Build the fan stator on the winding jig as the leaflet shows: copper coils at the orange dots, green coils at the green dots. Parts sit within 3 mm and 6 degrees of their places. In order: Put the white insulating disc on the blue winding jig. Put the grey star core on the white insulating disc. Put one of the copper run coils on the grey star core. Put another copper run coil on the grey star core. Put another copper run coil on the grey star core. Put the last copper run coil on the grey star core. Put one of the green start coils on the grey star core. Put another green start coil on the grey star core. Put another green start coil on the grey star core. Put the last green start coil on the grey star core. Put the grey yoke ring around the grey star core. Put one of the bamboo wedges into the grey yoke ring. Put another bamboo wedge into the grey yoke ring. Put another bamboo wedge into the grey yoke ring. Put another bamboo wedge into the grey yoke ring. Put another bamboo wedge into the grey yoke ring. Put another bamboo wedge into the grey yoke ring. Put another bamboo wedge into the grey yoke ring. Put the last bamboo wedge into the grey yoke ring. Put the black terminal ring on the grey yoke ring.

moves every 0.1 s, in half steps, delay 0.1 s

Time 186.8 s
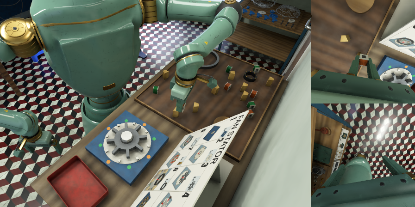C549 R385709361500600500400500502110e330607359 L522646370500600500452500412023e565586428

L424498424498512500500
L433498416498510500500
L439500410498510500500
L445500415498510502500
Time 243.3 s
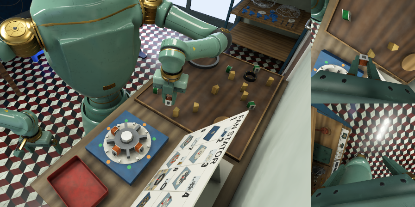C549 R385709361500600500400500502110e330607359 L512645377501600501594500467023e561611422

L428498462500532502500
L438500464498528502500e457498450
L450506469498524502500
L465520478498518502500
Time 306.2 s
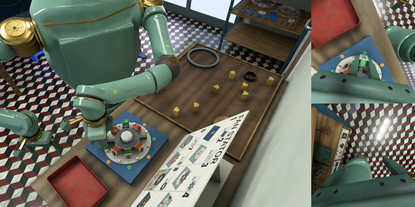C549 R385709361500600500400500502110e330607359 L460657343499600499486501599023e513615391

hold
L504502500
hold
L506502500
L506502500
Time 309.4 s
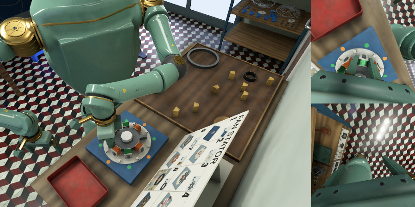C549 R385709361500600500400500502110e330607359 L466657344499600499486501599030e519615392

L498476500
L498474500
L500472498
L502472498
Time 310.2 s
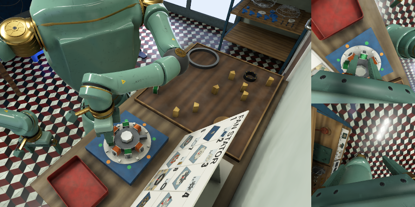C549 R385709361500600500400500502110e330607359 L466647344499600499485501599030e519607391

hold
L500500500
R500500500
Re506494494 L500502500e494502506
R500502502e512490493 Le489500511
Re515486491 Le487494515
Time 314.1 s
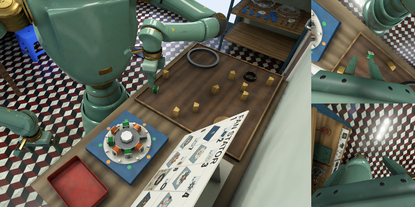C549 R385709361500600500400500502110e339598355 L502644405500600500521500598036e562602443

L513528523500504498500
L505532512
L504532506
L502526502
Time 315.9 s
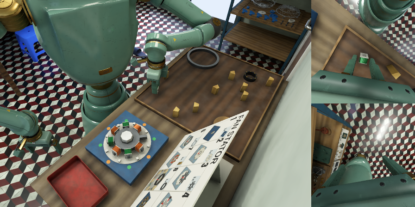C549 R385709361500600500400500502110e339598355 L505660411500600501524499597038e560613455

L500508502500500500500
hold
hold
L498498500500500500493
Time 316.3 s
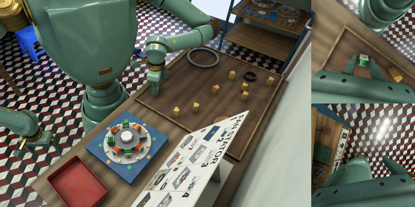C549 R385709361500600500400500502110e339598355 L504662411500600501524499597038e560614456

hold
L500500500
hold
hold
L500500502500500500491
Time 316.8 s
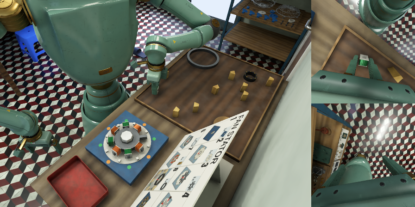C549 R385709361500600500400500502110e339598355 L504662411500600501524499597031e560614455

hold
L500500502500500500490
hold
hold
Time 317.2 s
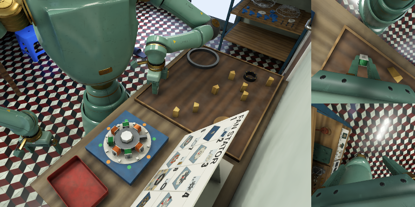C549 R385709361500600500400500502110e339598355 L504662411500600501524499597023e560614456

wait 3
L500490500
L500480500
L500466500e507484488
L500454502
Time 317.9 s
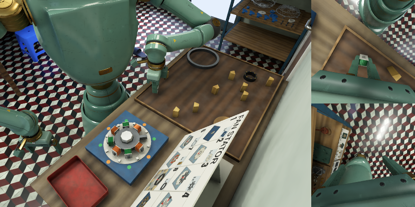C549 R385709361500600500400500502110e339598355 L504660411500600501524499597023e561613455

L500442500
L499440490500498500500
L498454460500492500500
L500472430500486500500
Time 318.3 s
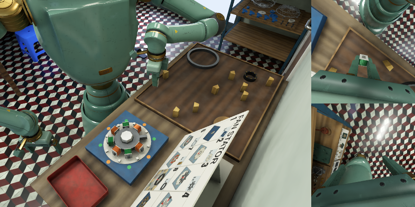C549 R385709361500600500400500502110e339598355 L504649410500600500523500597023e563605450

L499486410500484500500
L495494402498482500500e470502436
L494498399498480500500e464506436
L494498397498480500500e461504438
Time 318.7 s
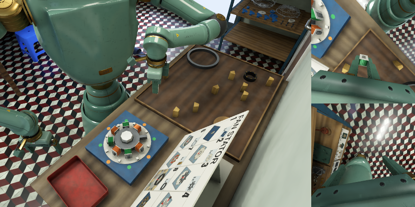C549 R385709361500600500400500502110e339598355 L504645393500600501512499599023e559602437

L496496396498482500500e459500440
L500496396496482500500e455500443
L499500402496482500500
L497504408496482500500
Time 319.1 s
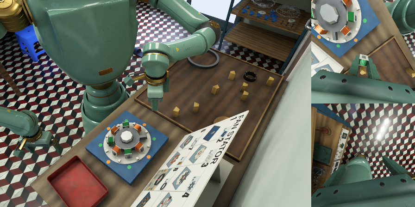C549 R385709361500600500400500502110e339598355 L503644369500600501497499600023e548602421

L497506416498484498500
L498506428498486498500
L499518452496490500500
L501532474496494500500
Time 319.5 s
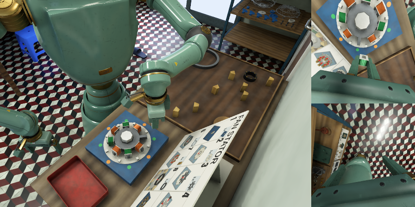C549 R385709361500600500400500502110e339598355 L503646352500600501486499599023e539601413

L501538490
L498536496
L492528500
L490518501
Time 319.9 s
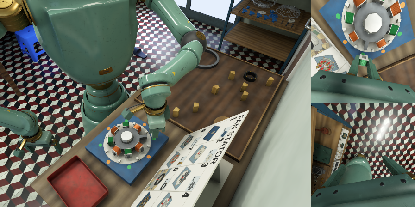C549 R385709361500600500400500502110e339598355 L503653350500600500484500599023e536606413

L490510499
L490506499
hold
hold
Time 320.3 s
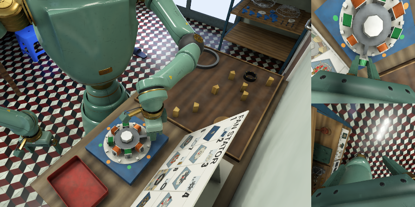C549 R385709361500600500400500502110e339598355 L500656349500600500484500599023e535607412

hold
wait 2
L498500500
L498502500
L498504500
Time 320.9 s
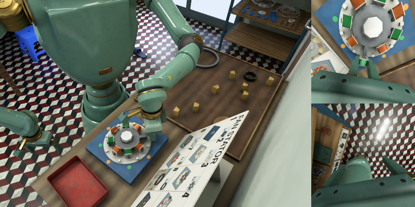C549 R385709361500600500400500502110e339598355 L500656349500600500484500599023e535607412

L498504502
L498504502
hold
L498502500
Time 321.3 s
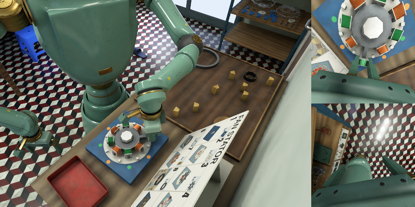C549 R385709361500600500400500502110e339598355 L500657349500600500484500599023e534608412

hold
L498500500
L498500500
hold
L498500500
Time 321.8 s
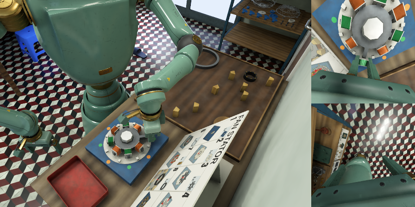C549 R385709361500600500400500502110e339598355 L500657349500600500484500599023e534608412

hold
hold
L500500502
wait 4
L498500502
hold
L496500500
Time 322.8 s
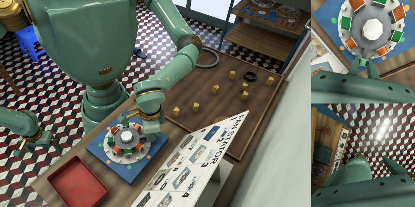C549 R385709361500600500400500502110e339598355 L499657349500600500484500599023e534608412

hold
L498500500
L498500502
L496500502
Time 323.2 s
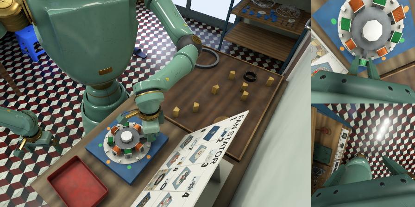C549 R385709361500600500400500502110e339598355 L499657349500600500484500599023e534608412

L496500500
L494502500
L490502499
L488502499
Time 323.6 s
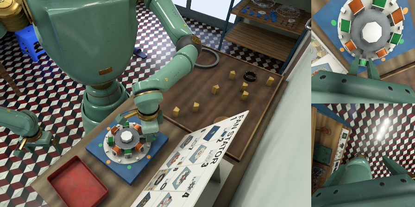C549 R385709361500600500400500502110e339598355 L497657349500600500484500599023e533608411

L488502499
L488502499e490508497
L488502499
L490500499
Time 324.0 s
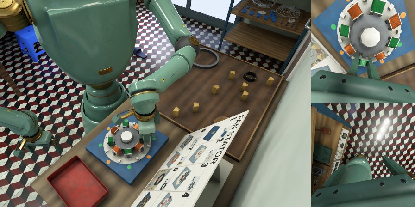C549 R385709361500600500400500502110e339598355 L495657349500600500484500599023e531609411

L492500500
L494500500
L494500500
hold
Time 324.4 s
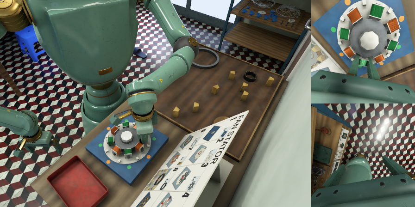C549 R385709361500600500400500502110e339598355 L494657348500600500484500599023e530608410

L496498500
hold
hold
hold
L500500500500500500514
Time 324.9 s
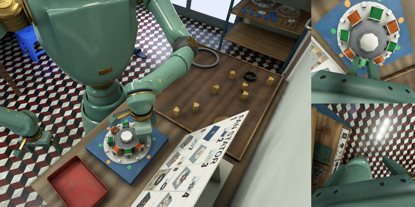C549 R385709361500600500400500502110e339598355 L493657348500600500484500599023e530608410

L500500500500500500507
hold
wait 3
L500498502
L500494502
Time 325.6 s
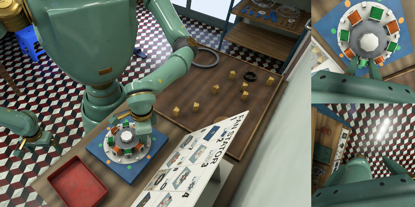C549 R385709361500600500400500502110e339598355 L493657348500600500484500599030e530608410

L500490502
L500486500
L500480500
L502474500
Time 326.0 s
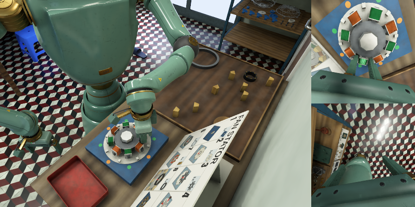C549 R385709361500600500400500502110e339598355 L493655348500600500484500599030e530607410

L502472500
L498472500
L496474500
L498476500
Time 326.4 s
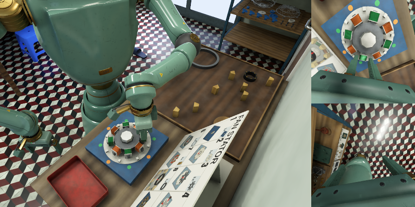C549 R385709361500600500400500502110e339598355 L493649348500600500484500599030e532603408

L500484500
L500492500
hold
hold
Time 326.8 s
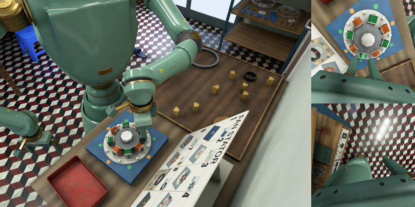C549 R385709361500600500400500502110e339598355 L493646348500600500484500599030e532602408

hold
L508498508
L515498517500502500500
L524498529
L534498538500502500500
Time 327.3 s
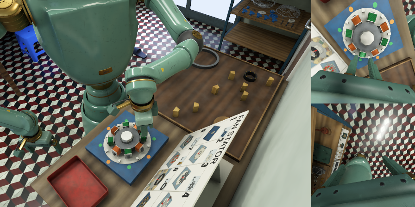C549 R385709361500600500400500502110e339598355 L495646350500600500485500599030e536602410

L547498551500504500500
L557500561502506500500e559508555
L564500572502506500500e562508566
L566500578502506500500e564504574
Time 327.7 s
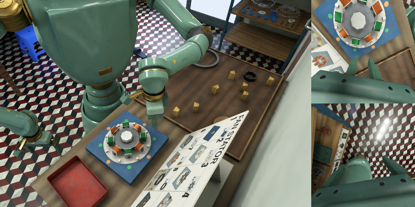C549 R385709361500600500400500502110e339598355 L505646361500600500488500599030e548603422

L570496580502506500500e564500582
L572496578502506500500
L574496576502506500500
L576498574502506500500
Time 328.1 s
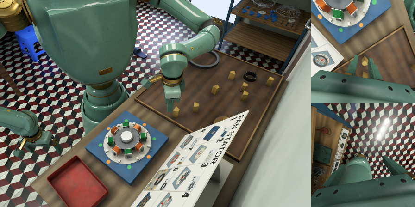C549 R385709361500600500400500502110e339598355 L520645378500600499492501600030e560603440

L578498576502506500500
L576498580502506500500
L569496584502506500500e524488604
L561496584502508500500
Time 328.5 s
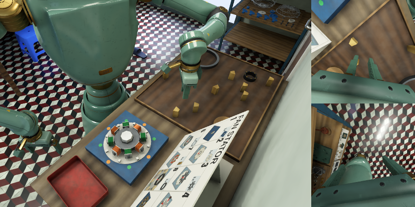C549 R385709361500600500400500502110e339598355 L534645392500600500496500600030e566601456

L557494585500508500500
L557494589500506500500
L555494593502506500500
L553498593502508500503
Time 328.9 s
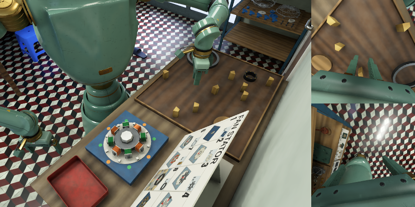C549 R385709361500600500400500502110e339598355 L546644410500600500502500600030e569595479

L547500593502508500500
L543500595500508500496
L539500598500508500500
L536498602500508500500
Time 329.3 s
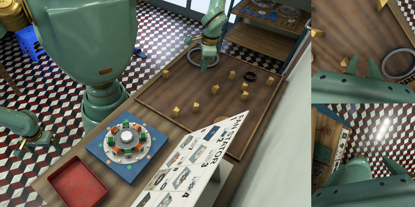C549 R385709361500600500400500502110e339598355 L556644430500600500507500600029e566579501

L532498602502508500500e448402569
L530500602502508500500e443420561
L526502604500506500500e437430557
L520500609500508500503e433438554
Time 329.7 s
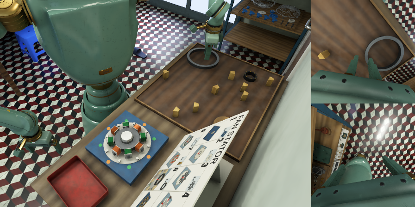C549 R385709361500600500400500502110e339598356 L563644451500600501513499599029e555558516

L516500607500508500500
L518500601500508500495
L519500591502508500500
L517502581502506500500
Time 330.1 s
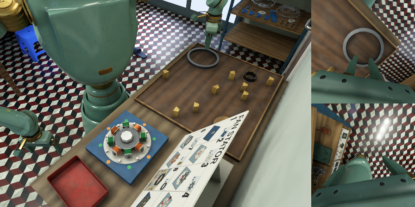C549 R385709361500600500400500502110e339598355 L568645476500600500519500598027e538546528

L514512567502504500500
L509522551500504500500
L504530532e497516510
L501534514e508522504
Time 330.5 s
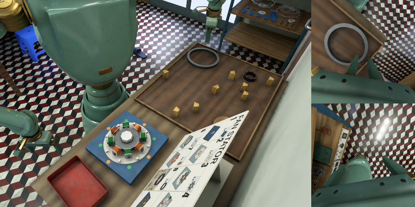C549 R385709361500600500400500502110e339598355 L570647488500600500522500597027e535545530

L500534504
L500530500
L498524498
L498516500
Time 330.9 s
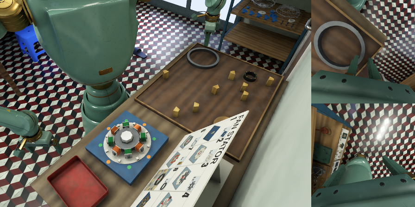C549 R385709361500600500400500502110e339598355 L571654490500600500523500597027e537549530

L498508500
hold
hold
hold
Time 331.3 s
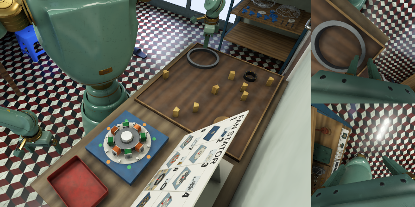C549 R385709361500600500400500502110e339598355 L570657490500600501523499597027e538550530

hold
L500502502
L498504502
L498508500
L496510500
L496510500
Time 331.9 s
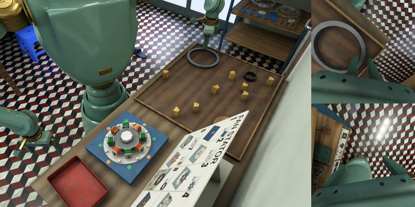C549 R385709361500600500400500502110e339598355 L570658490500600501522499597027e539551530

L496512500
L498512500
L500512500
L500510500
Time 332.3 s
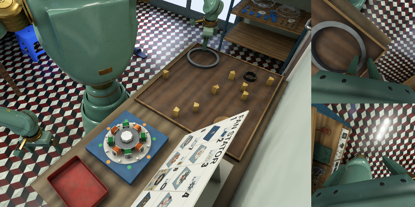C549 R385709361500600500400500502110e339598355 L569661490500600501523500597027e540552529

L500510500
L502510500
L502508500
L500508502
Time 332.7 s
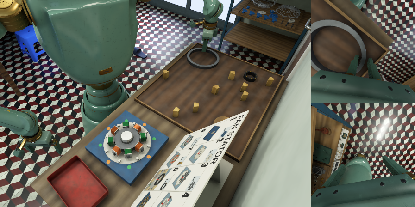C549 R385709361500600500400500502110e339598355 L570663490500600501523499597027e542553529

L498508502
L498506500
L498504500
hold
